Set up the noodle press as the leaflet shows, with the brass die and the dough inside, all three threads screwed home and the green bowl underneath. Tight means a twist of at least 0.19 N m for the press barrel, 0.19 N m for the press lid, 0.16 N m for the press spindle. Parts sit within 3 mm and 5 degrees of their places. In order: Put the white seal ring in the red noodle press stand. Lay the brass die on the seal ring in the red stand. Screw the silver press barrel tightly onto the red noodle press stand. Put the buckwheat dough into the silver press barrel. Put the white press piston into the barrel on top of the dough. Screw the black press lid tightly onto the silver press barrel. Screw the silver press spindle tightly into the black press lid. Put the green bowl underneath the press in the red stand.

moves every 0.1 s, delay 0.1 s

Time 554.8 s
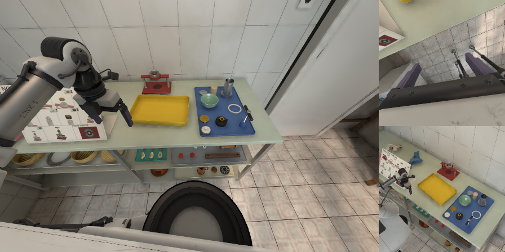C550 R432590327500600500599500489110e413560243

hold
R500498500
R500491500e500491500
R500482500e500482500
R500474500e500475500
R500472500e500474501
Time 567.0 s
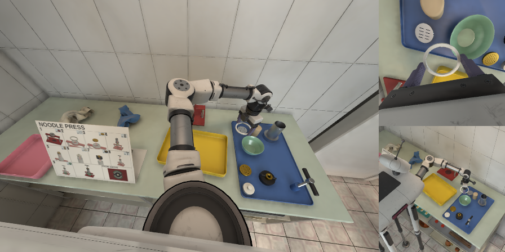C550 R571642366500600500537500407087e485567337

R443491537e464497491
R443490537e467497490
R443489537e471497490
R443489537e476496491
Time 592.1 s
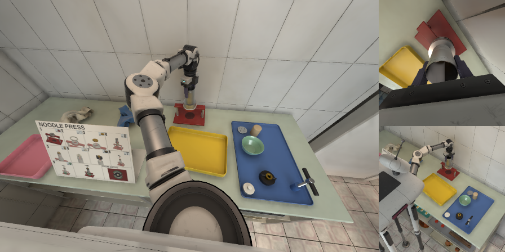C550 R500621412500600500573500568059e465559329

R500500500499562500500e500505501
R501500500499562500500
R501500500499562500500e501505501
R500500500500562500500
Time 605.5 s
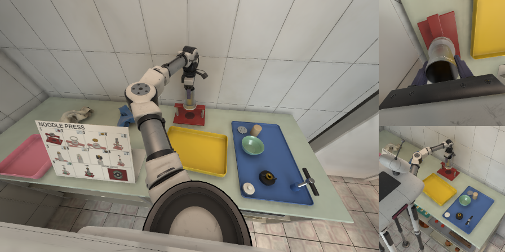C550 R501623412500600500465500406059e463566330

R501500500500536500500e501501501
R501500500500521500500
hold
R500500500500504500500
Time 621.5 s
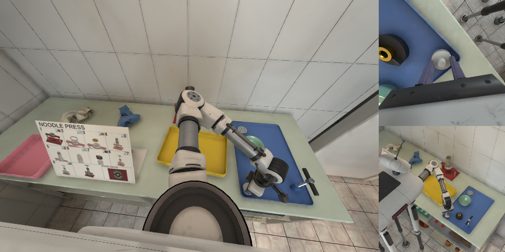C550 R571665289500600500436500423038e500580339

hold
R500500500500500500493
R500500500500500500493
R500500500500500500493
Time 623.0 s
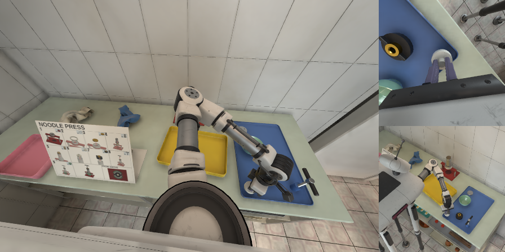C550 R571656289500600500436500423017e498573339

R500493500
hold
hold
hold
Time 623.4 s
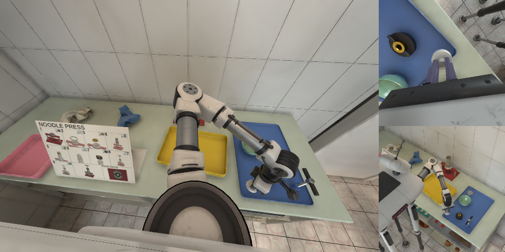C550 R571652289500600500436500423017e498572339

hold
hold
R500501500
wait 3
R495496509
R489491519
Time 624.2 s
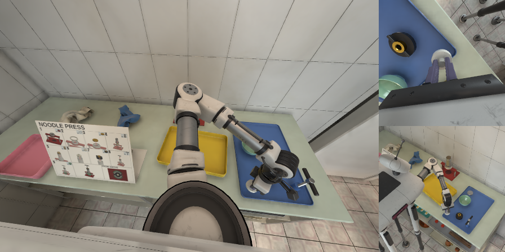C550 R570653289500600500436500423017e497572339

R481485532
R476481542
R472477550e445481485
R470475554e447479481
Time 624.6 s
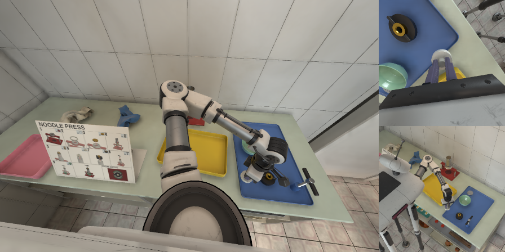C550 R563646303500600499436500423017e477567335

R469474555
R469475555
R470475554
R470475554e471491482
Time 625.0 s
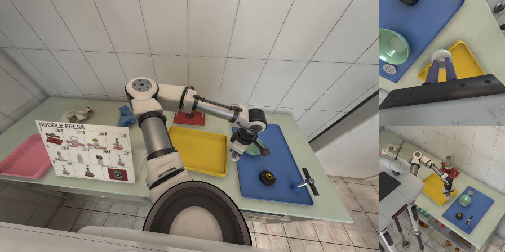C550 R550636325500600499436500423017e459562327

R469474554e476490483
R469474554e481492486
R469474554e485493488
R469475554
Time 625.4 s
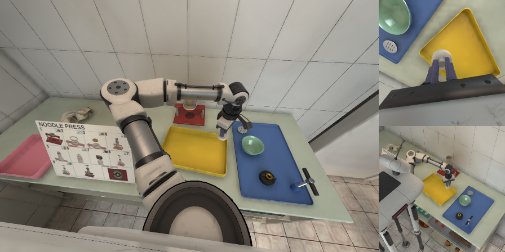C550 R538626347500600499436500423017e451559321

R469475554
R470474555e499496498
R470474555e504494501
R470474554e508494504
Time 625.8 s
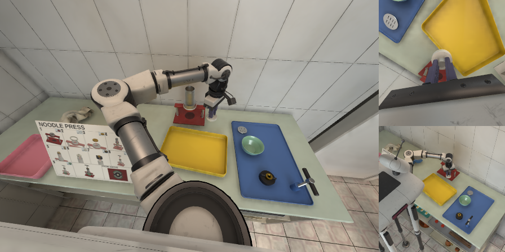C550 R526615369501600499436500423017e450557320

R469475554e511495506
R468476554e515495509
R469476555e520495511
R470476555e527496515
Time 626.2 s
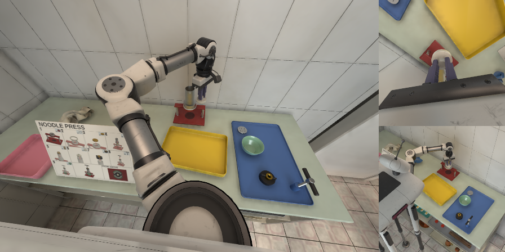C550 R513605390501600499436500423017e456555323

R472483552e531500517
R475493546e531503517
R484509530
R493519515
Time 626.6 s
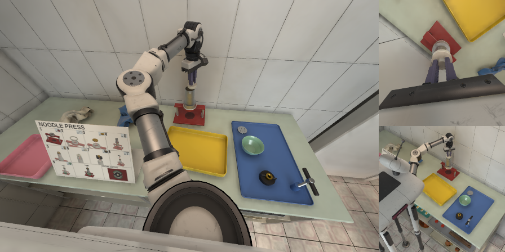C550 R502599410501600499436500423017e467556329

R499517504
hold
hold
hold
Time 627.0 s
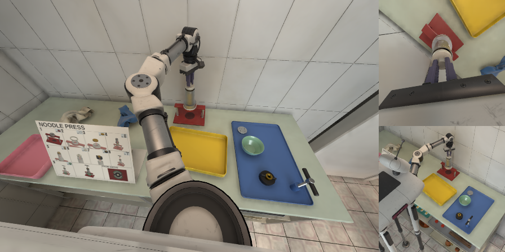C550 R501605412500600500436500423017e466559330

hold
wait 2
R499501500
R499503501
R499505501
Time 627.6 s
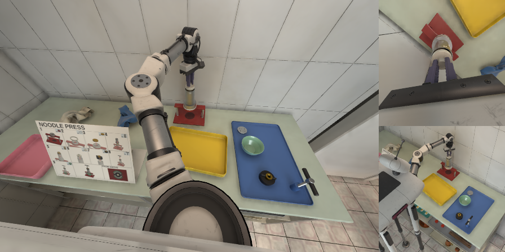C550 R501605412500600500436500423017e466559330

R500508500
R500512500
R500516500
R500516500
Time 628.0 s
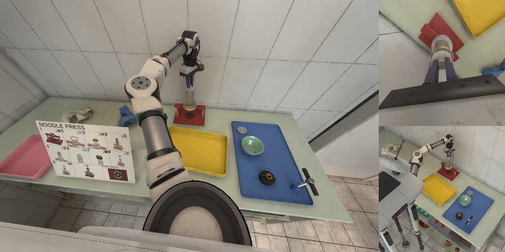C550 R501609412500600500436500423017e465561330

R500514500
R500510500
R500506500500500500515
R500503500500500500509
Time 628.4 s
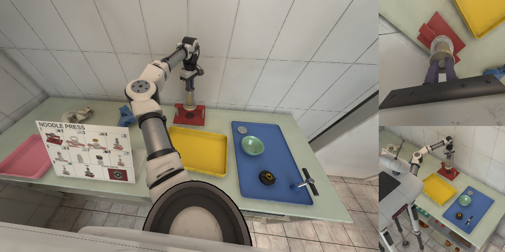C550 R501614412500600500436500423017e464564330

hold
hold
hold
hold
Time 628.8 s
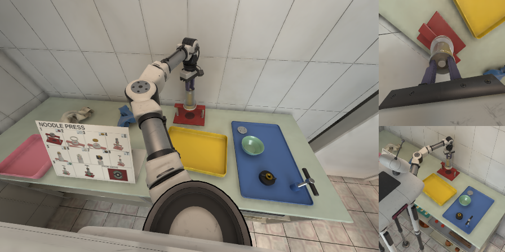C550 R501614412500600500436500423026e464564330

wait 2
R500490500e503491500
R502480498500499500500
R511477489500493500500
R521485476500486500540
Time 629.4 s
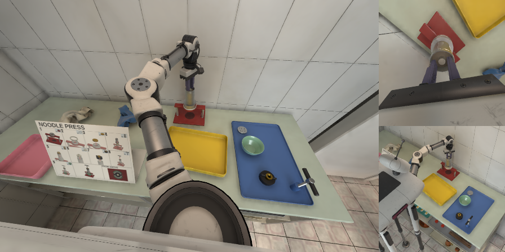C550 R501609412500600500437500422026e465560329

R531499465500479500540
R537512458500474500540e483495490
R541520454500472500540e487496492
R540522452499472500540e491497494
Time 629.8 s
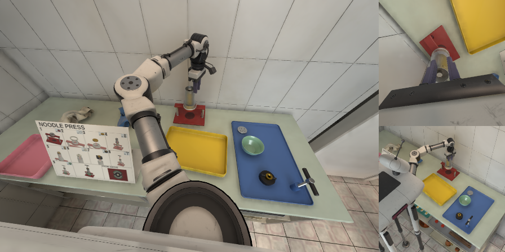C550 R514610397500600500463500407037e458557325

R540522452499472499540e496497497
R541522453499471499530
R542521453500471500500
R542521453500471500500
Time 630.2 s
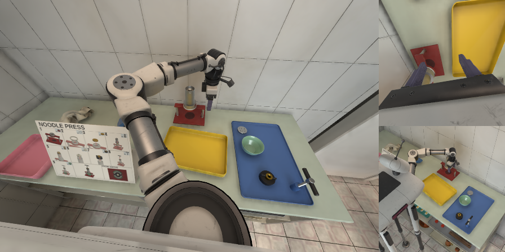C550 R530618378500600500502500400089e458556325

R541520453499472500500e513496506
R541520453499472499500e516495507
R542520453499472499500e521495509
R542521453500471500500
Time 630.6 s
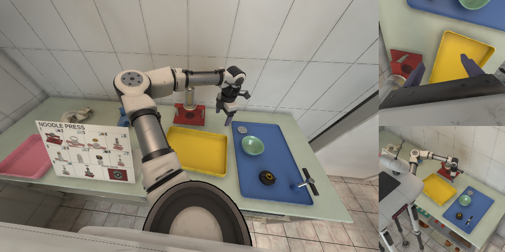C550 R547627359500600500540500408089e464555328

R542521453500471500500
R542521453500471500500
R541521453499472499500e538501512
R541520452499472499500e542500511
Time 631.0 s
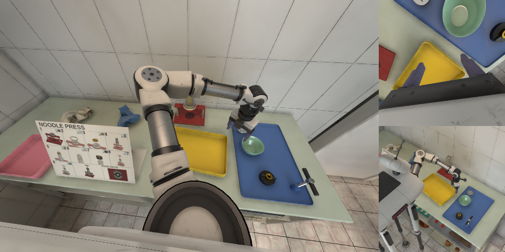C550 R564635340499600500573501431089e479555333

R541520453500471499500e545503510
R541521453500471500500e549506509
R540521453500471500500e552507506
R540520453500472500500e555508503
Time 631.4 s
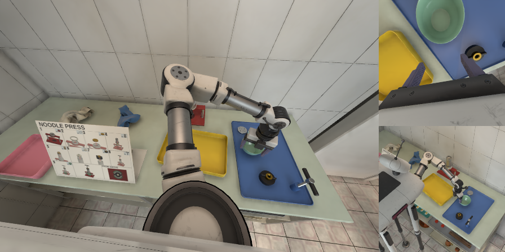C550 R580644321500600500594500465089e499556336

R538519455500473499500e553510500
R534518461500476499500e548511498
R525518472500483499500e535513498
R515517483499490500500e523511498
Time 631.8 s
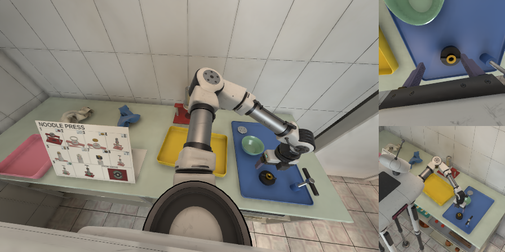C550 R594652304500600501600500499089e518561336

R507511493499495500500
hold
R500500500
hold
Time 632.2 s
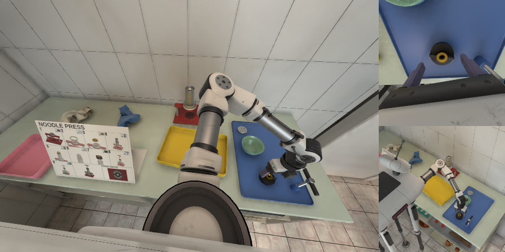C550 R597655301500600500600500506089e521562335

hold
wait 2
R500508500
R501517500
R501526500
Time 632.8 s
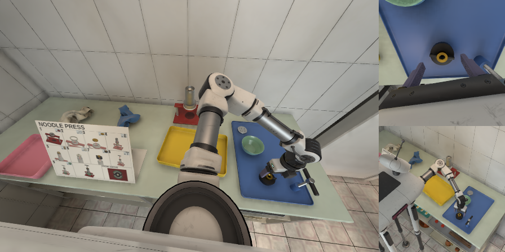C550 R597657302500600500600500506089e521564336

R501528500
R500525500e507513500
R499518500
R500509500
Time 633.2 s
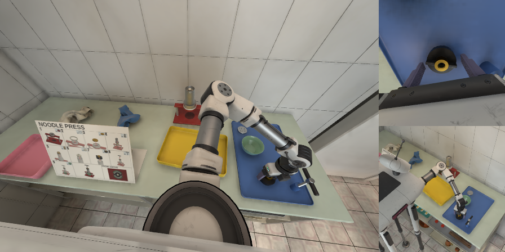C550 R597667301500600500600500506089e524570336

hold
hold
R500500500500500500493
hold
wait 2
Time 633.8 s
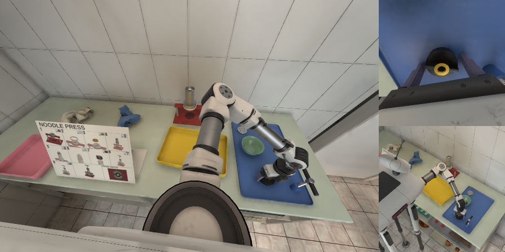C550 R597669301500600500600500506089e524571336

hold
R500500500500500500493
hold
R500500500500500500493
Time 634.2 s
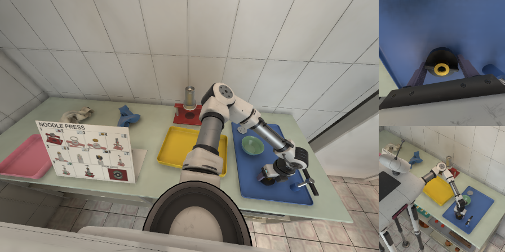C550 R597669302500600500600500506075e524571336

hold
R500500500500500500493
hold
R500500500500500500493
R500498500
R500488500
R500476500
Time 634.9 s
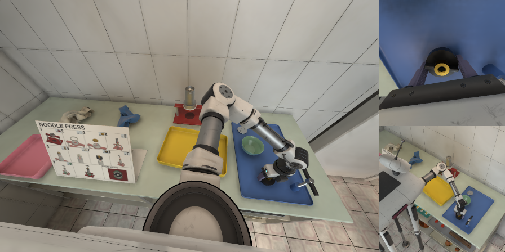C550 R597668301500600500600500506069e523570336

R500469500e493479499
R500471499
R500481500
R500492500500500500500
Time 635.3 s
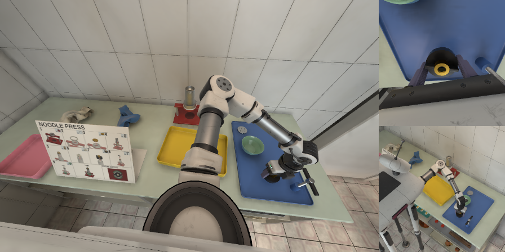C550 R597657301500600500600500506069e521563336

hold
hold
R494496507500496500500
R486491516500490500500
R475485528500483500500
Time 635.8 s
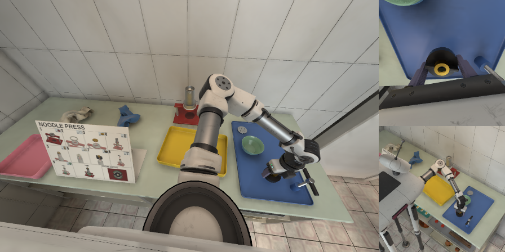C550 R596655303500600500600500509069e517562336

R467480537500478500500e455482501
R461477545500474500500e447478498
R458475548500472500500e445478494
R457475549500471500500e443488493
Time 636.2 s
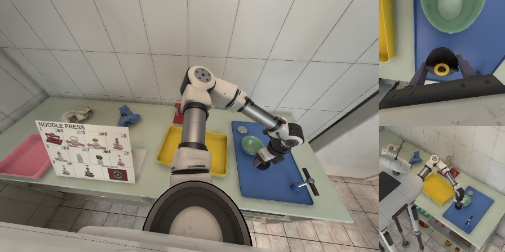C550 R582647319501600500592499540069e497554336

R457474549500470501500e445497492
R457474549500470501500e450498490
R457475549500471501500e455491486
R456475549500471500500
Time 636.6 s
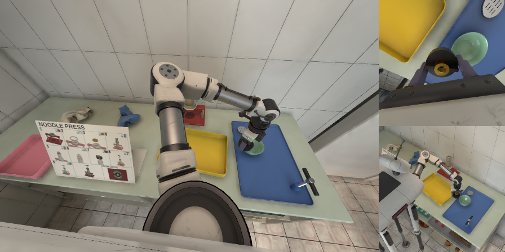C550 R565637338500600500568500574069e476552331

R456475550500471500500e463500486
R456475550500471501500e468504488
R457476549500471501500
R458475549501471501500
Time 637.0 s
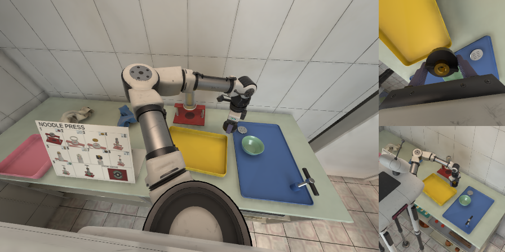C550 R547627358500600499533501594069e463552326

R458475549501471500500
R458475549500471500500e492490492
R457476549500470500500
R457475549501470501500
